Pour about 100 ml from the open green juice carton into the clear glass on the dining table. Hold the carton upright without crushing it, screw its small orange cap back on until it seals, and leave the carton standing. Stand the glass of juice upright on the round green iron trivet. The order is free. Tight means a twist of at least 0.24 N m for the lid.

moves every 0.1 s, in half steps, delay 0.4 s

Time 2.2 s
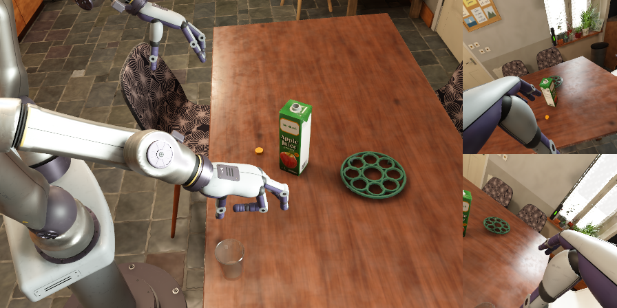C544 R497667381516598507598484507105t517488636i528615637m505616638r489531588 L455641482508595471402503483105t517512636i528385637m505384638r482384634

R497522486506502502500 L509514503492496497500
R495524483508502503500 L509514503492496497500
R496524488508500503500 L509514503494496500500
R493526489509498505500 L511516504492496499500
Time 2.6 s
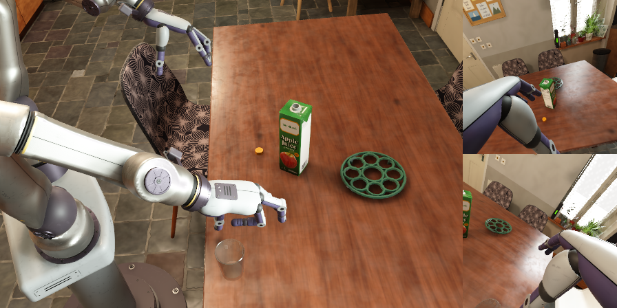C544 R496673379516598514598483505105t517488636i528615637m505616638r489531588 L458645482510593465402503479105t517512636i528385637m506384638r482384634

R493526491513498505500 L515520506488494498500
R495526492516500504500 L517524506488494498500
R497524490514502503500 L517524506488494498500
R496526488514502503500 L516524508489494496500
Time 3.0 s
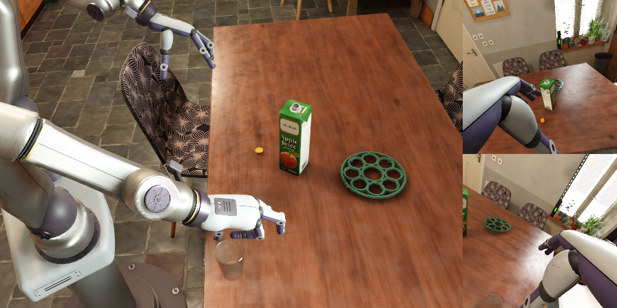C544 R495678376515597518599484503105t517488636i528615637m505616638r489531588 L460648483512591460403503476105t517512636i528385637m505384638r482384634

R493534485518500504500 L522532510484490496500
R490548479527500508500 L532548512479484494500
R491556478533500508500 L542560513473480492500
R492556480535498509500 L543562511471480492500
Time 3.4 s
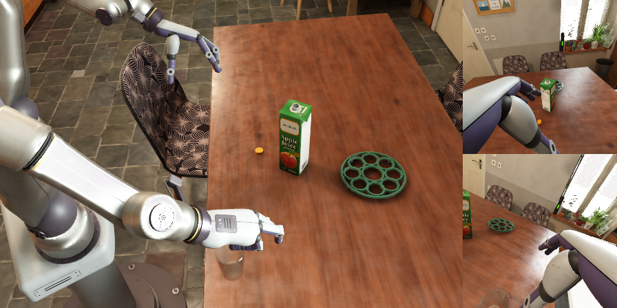C544 R494684375512595527599487502105t517488636i528615637m506616638r489531588 L464652484516587453404502472105t517512636i528385637m505384638r482384634

R494552483537498509500 L543564511471480492500
R494546483535498509500 L542564513471478492500
R495544485536496507500 L544564514474476490500
R496544488536494507500 L545566512474476488500
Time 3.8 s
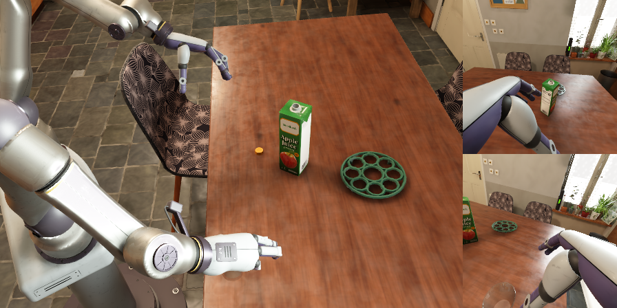C544 R492692372508589545600491500105t517488636i528615637m505616638r489531588 L471661485525578442408501462105t517512636i528385637m506384638r482384634

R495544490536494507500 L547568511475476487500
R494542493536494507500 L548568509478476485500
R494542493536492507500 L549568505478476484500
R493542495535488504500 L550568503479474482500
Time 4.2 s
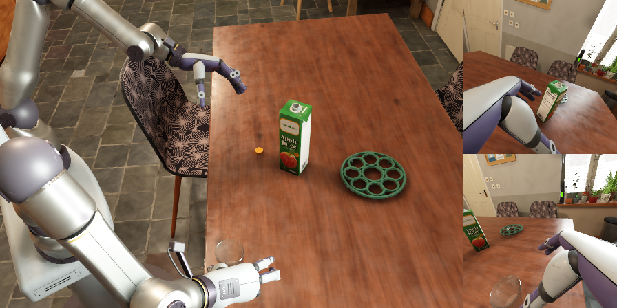C544 R490702370501574567600497501105t517488636i528615637m506616638r489531588 L481674488539562432415497448105t517512636i528385637m505384638r482384634

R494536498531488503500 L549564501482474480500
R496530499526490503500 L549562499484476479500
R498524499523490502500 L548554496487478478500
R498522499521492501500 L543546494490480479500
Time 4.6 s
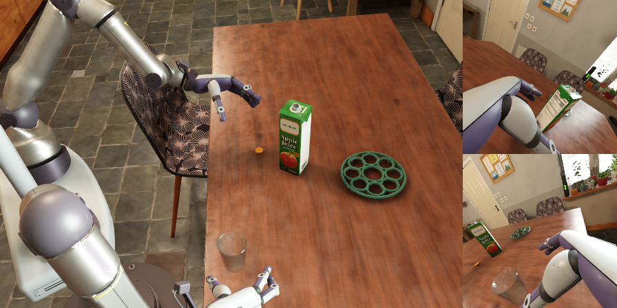C544 R488710369494553585600502506105t517488636i528615637m506616638r489531588 L492688490557545431425495434105t517512636i528385637m506384638r482384634

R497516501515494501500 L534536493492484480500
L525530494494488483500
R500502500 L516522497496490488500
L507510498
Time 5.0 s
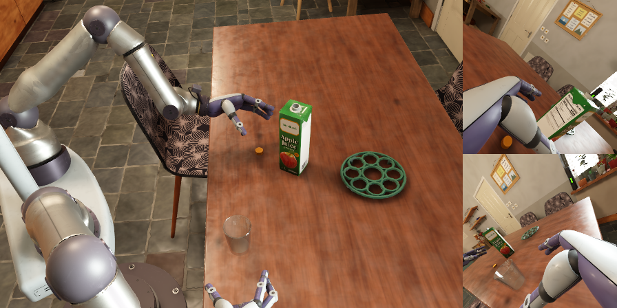C544 R487716369485534593599501515105t517488636i528615637m506616638r489531588 L503701490574527438437497423105t517512636i528385637m505384638r482384634

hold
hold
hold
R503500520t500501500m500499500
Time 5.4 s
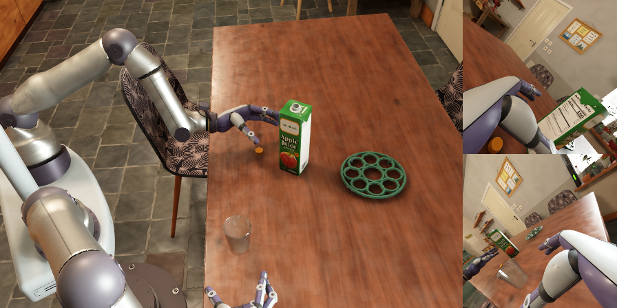C544 R486717369483528594598501518105t517488636i528615637m505616638r489531588 L509707490582514445444501417105t517512636i528385637m505384638r482384634

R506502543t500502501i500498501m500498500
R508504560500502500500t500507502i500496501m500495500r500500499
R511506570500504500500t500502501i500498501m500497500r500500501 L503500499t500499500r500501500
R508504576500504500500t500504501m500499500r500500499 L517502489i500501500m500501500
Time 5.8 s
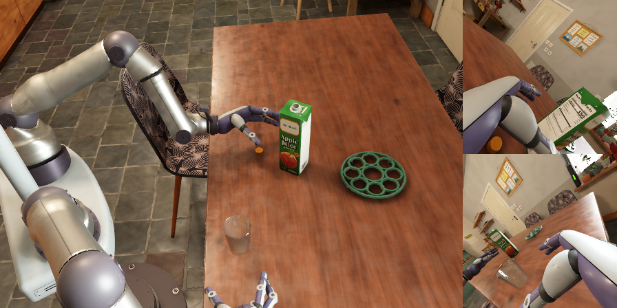C544 R486717369483528594598501518105t517488636i528615637m505616638r489531588 L509707489583514445445501417105t517512636i528385637m505384638r482384634

R507504575t500509502i500498501m500498501r500499497 L532506476t500498501i500503501m500503500r500503500
R504510572500502500500t500502500i500496500m500497500r500500501 L547508466t500495502i500502501m500501500r500503500
R500514568t500503501i500498501m500496500r500500499 L556508463500498500500t500494501i500504501m500502500
R496516564t500496498i500501499m500499499r500500502 L556508463t500494500i500505500m500505500r500505500
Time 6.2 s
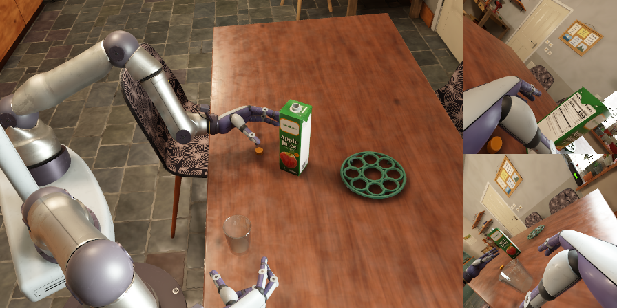C544 R488718381484528595599501516103t517492637i528612638m506612638r489531588 L509707489583514445445501417105t517512636i528385637m506384638r482384634

R492518557t500501499i500497499m500495500r500500501 L549508465t500496500
R492514544i499492499m500495500 L538506473t500496500i500503500m500505500r500505500
R495508530t500503500m500495500 L527506480i500504500m500505500r500505500
R498504516t500504500i500497500m500497500 L512502490t499500500i500502500m500501500
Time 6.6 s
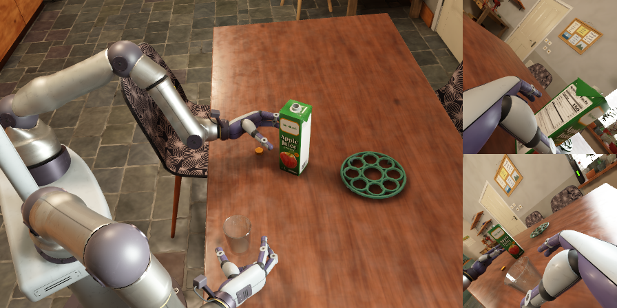C544 R489720397486528595599501515096t517497638i528609639m506609638r489530587 L519709483583514446445501416103t517507637i528388638m505386638r483388634

Rt500506501i500499501m500497500r500500499 Lt500493501i500504501m500502500
Rt500515501i500494501m500492500r500499496 Lt500499500i500501500m500502500
Rt500502500i500497500m500497500r500501500 L500500500t500497500i500502500m500502500r500504500
Rt500499499i500499499m500495500r500501501 Lt500488500i500507500m500505500
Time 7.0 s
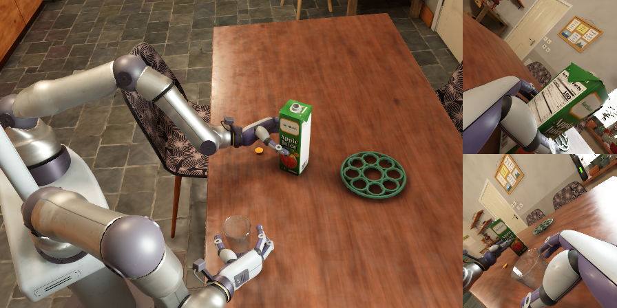C544 R488723407486528595599501515089t517498637i527603638m506604638r489530588 L527710477583514446445501416092t517502637i528394638m505393638r483393634

Rt500498499i500500499m500495500 Lt500498499i500502499r500504500
Ri500497499r500500501 Lt500499499i500502499m500505500r500505500
Rt500503500i500496500m500495500 Lt500499499i500503499m500505500r500505500
Rt500504500i499495500m500495500 Lt500496500i499506500m500505500r500505500
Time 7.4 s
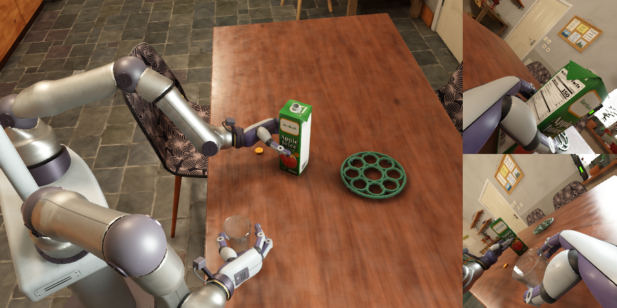C544 R488723408486528595599501515073t517508638i527598639m506598638r489530586 L528710476583514446445501416086t517499637i527397639m505395638r483396634

Ri499494500m500495500 Lt500495500i499506500m500505500r500505500
Rt500504500m500495500 Lt500495500i499506500m500505500r500505500
Rt500504500i500495500m500495500 Lt500496500i499506500m500505500r500505500
Rt500499500i500495500m500495500 Lt500501500i500501500m500505500r500501500
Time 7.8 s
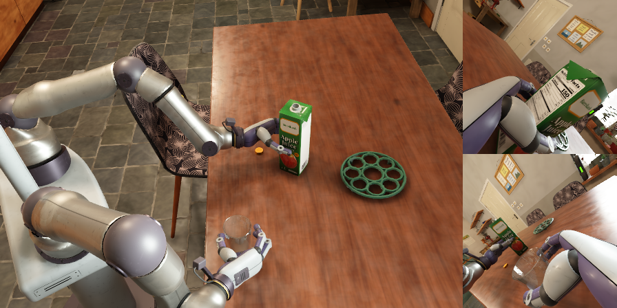C544 R488723408486528595599501515071t517506637i527597638m506593638r489531588 L528710476583514446445501416076t517494637i527401638m506401638r484403634

Ri500495500m500499500 Lt500498500i500502500m500501500
Ri500495500 Lt501485499i499508500m500503499r500502500
Ri500495500m500501500 Lt502472497i499515499m500507499r500503500
Rt500506500i500498500m500496499 Lt502466494i499519498m500509498r500505500
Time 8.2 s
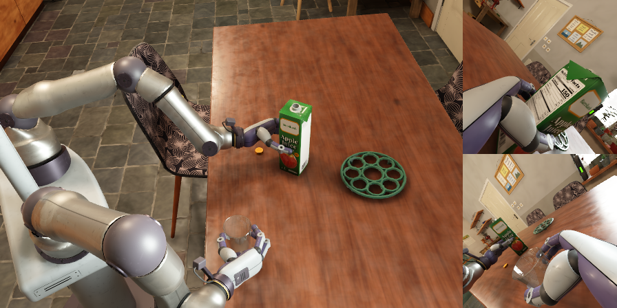C544 R488723408486528595599501515062t517510637i526590638m506587638r489531588 L528710476583514446445501416066t517490637i526408638m506407638r484407634

Rt501519498i499493499m500490497r500499496 Lt502468494m500509498
Rt502531496i499487498m500485496r500498495 Lt502467493i498520497m500511498
Rt502532495i499485497m500484495r500499495 Lt502467494r500505499
Rt502533494i499482497m500481495r500499495
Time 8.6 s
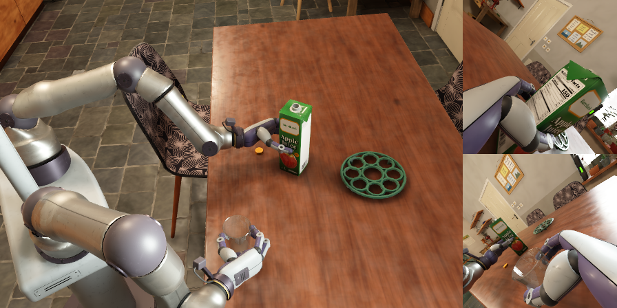C544 R488723408486528595599501515061t517508637i526585638m505586638r489531588 L528710476583514446445501416063t517488637i526409638m506408638r485408634

Rr500499495
Rr500499495
Rr500499495
R500498500r500499495 L500498500
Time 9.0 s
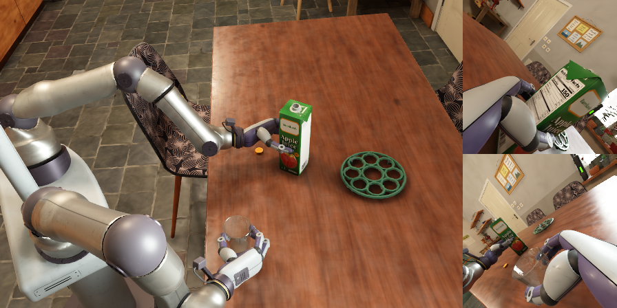C544 R488723408486528595599501515055t517512637i526584638m506584638r489529584 L528710476583514446445501416062t517487637i526409638m506408638r485408634

R502484505r500499495 L499490502
R504470512500502500500r500500495 L499478504
R511462523500504500500 L499458508501500498500
R522460534500506500500 L498442510504500495500
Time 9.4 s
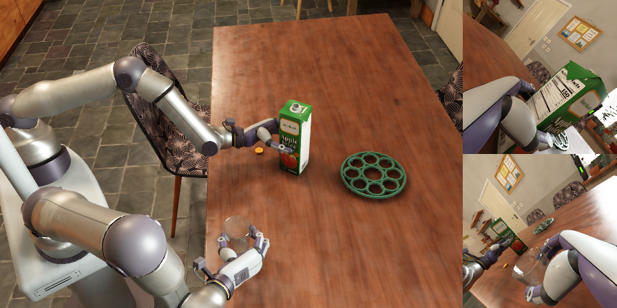C544 R488723408486528595599501515055t517512637i525584638m505584638r489528577 L528710476583514446445501416062t517488637i526409638m506408638r485408634

R538466548500514500500 L494440517511498493500t508467494
R552476562500520500500 L490454522515496493500
R560480573500522500500 L490466528521494489500
R564480581500526500500 L489476530524494487500
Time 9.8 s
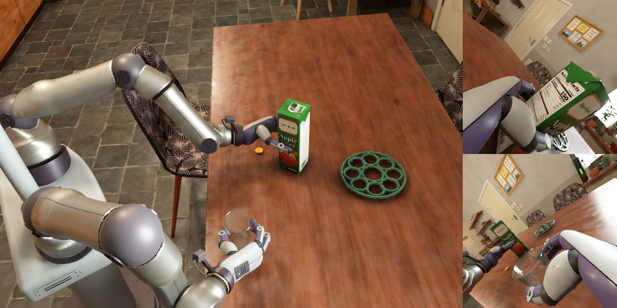C544 R489718410487528595599501513055t517512637i525584638m505584638r489528571 L528707477583514446445500416062t513488637i526410638m506408638r484407633

R556480591500528500500 L487482529526494486500
R541478596500528500500 L487480529526494486500
R522476602500528500500 L487482529526494486500t508466493
R505476608498528499500 L487482529524492486500
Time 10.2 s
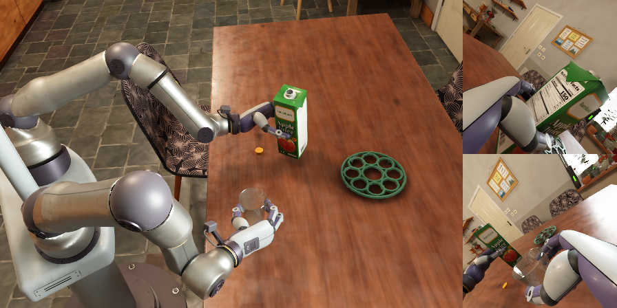C544 R500712423499528596600501501054t517513637i525584638m506584638r489528571 L526698482585515450448513416062t514488637i526410638m506408638r484407633

R491478612498526499500 L485484529524492486500
R483480611500526500500 L485484529526494488500
R479482603500524500500 L487482529526494488500
R478484594500520500500 L487482529526494486500
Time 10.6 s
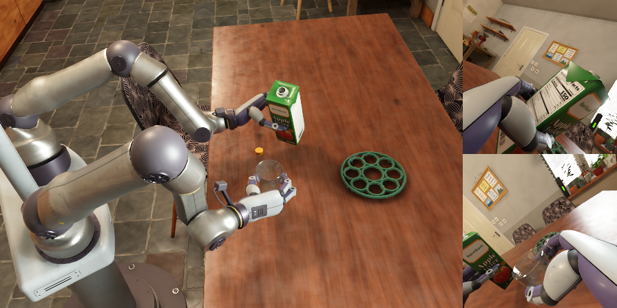C544 R510707443518528594598501481054t517513637i525584638m506584638r489528571 L523695488589516457454535418062t515488637i526410638m505409638r485408633

R486488572500514500500 L486484527526494486500
R492492550500510500500 L485484529526494486500
R495496524 L486482527524494486500i499517498m500508499r500504500
L487484529524494487500
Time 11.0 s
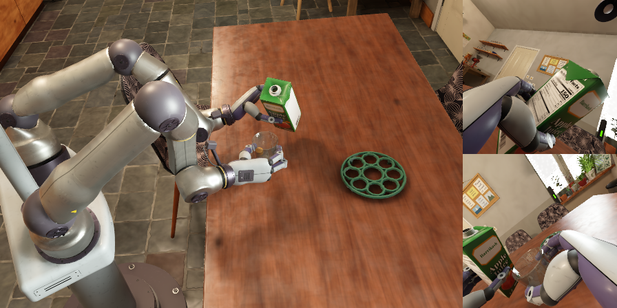C544 R509703465535528589593501463054t517513637i525584638m506584638r489528571 L520692495592515465463554424062t517489637i526410638m505410638r485409633

R500498500 L489486524521494489500
L491486520519494490500
L493490514514496492500
L494492511508498495500t503465493
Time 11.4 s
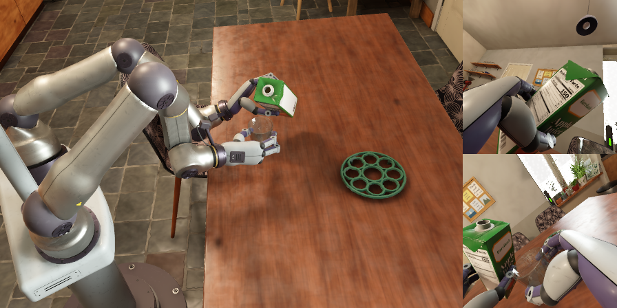C544 R507702476542528586590501456054t517513637i525584638m505584638r489528571 L517689501595512472472571435062t518489637i526411638m505410638r485410633

L496496505505500498500
hold
hold
hold
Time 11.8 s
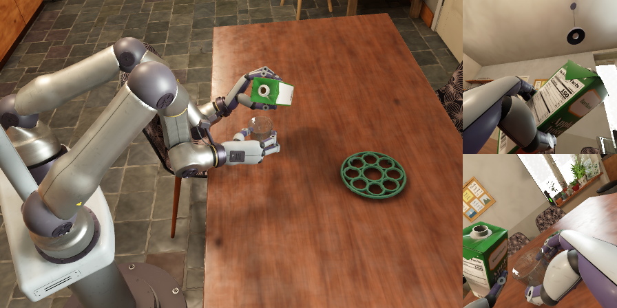C544 R507701476542528586590501456054t517513637i525584638m506584638r489528571 L515687506597509477480581445062t518490637i526411638m505411638r485411634

L498498495505498498500
Rt501532494i499482496m500481494 L495500492511496498500
L491502490518496498500t502464493i499516498m500506498r500503500
L489502490521496495500
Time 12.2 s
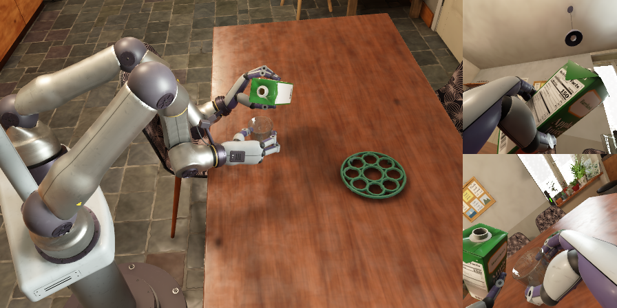C544 R507701476542528586590501456054t517513637i525584638m505584638r489528571 L515687506597508478481582447062t518490637i526412638m506411638r485411634

L492502493524496494500
L497494497526498493500
L499486504527498491500
L502482507527500491500t502462493i498519497m500510498r500505500
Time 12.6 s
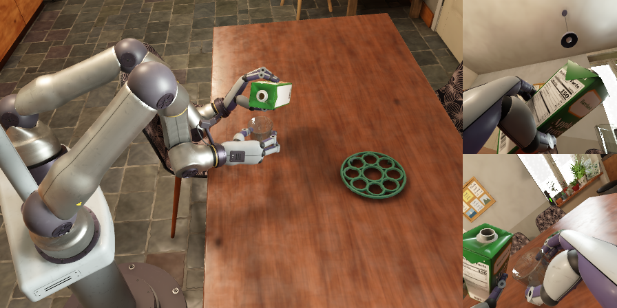C544 R507701476542528586590501456054t516512637i525584638m505584638r489528571 L514688505598508480483586453062t518490637i526412638m505411638r485411634

L504482512525500490500
L505482515522500491500
L505488517517500494500
L503490516512502496500
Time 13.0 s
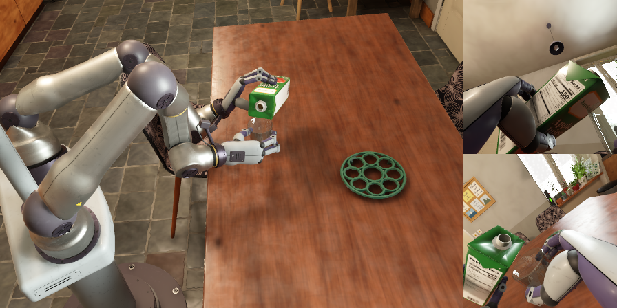C544 R507701476542528586590501456054t516512637i525583638m506584638r489528571 L513688504599507484489595470062t517490637i526412638m506411637r485411634

L504494512507502498500
L503492510504500500500
hold
L499494502501500498500
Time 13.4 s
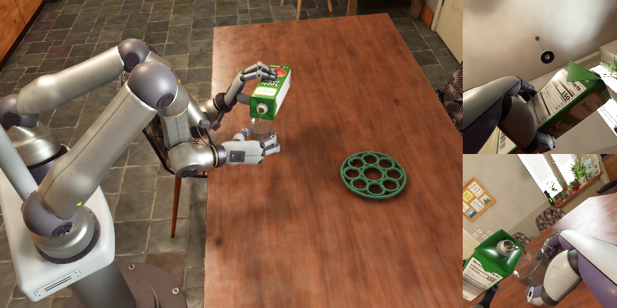C544 R507701476542528586590501456054t516512637i525583638m505584638r489528571 L514685507599503485495599486062t516492637i526413638m506412637r485412634

hold
hold
L498496499502500501500
hold
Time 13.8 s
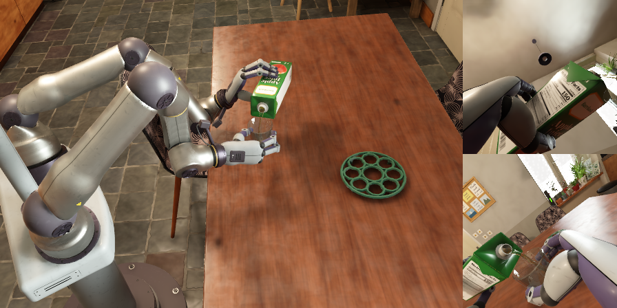C544 R507701476542528586590501456054t516512637i525583638m506584638r489528571 L515685509599503485496599490062t516492637i526413638m506412637r485412634

Rt503533494
hold
hold
hold
